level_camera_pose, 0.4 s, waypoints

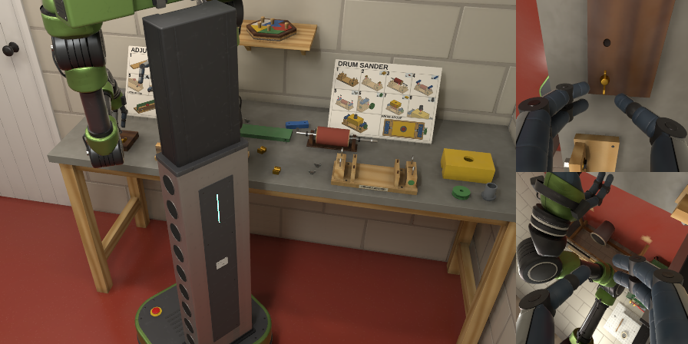R -417 822 1670, -56 52 -64, 75 64 -13, 26, tips 0 -22 146, 12 21 147, -12 21 147. L -548 1007 1674, -1 100 -5, 26 5 96, 30, tips 0 24 146, 12 -23 147, -12 -23 147. Base. Camera 1102, 0 59 81, 100 1 0
R396706668444552436575564487026t500500500i500500500m500500500 L363752669499600495526505596030t500500500i500500500m500500500 B500500500

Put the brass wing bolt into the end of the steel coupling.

R396704667443552436576563484026 L363765669499600494522506597030
